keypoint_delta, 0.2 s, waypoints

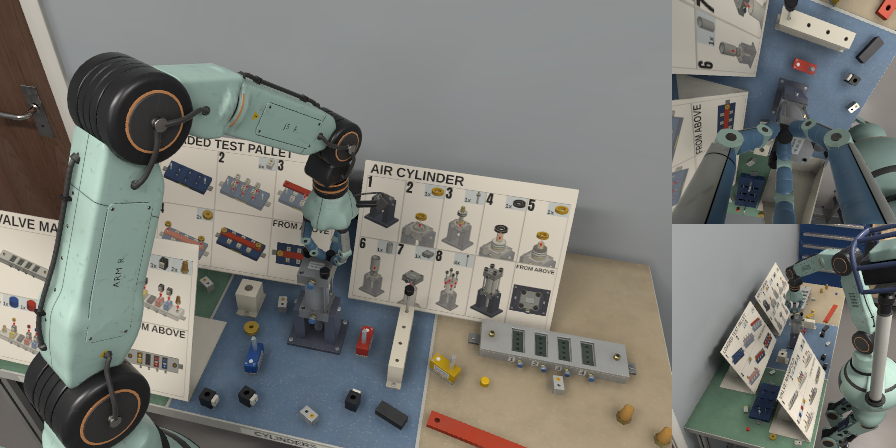R -11 763 769, -1 100 -1, -46 -1 -89, 13, tips 0 -14 146, 14 7 146, -12 7 147. Base. Camera 979, 0 67 74, 100 0 0

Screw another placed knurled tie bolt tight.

R500500500499500505501500494t500498500i502502500m498502500 B500500500
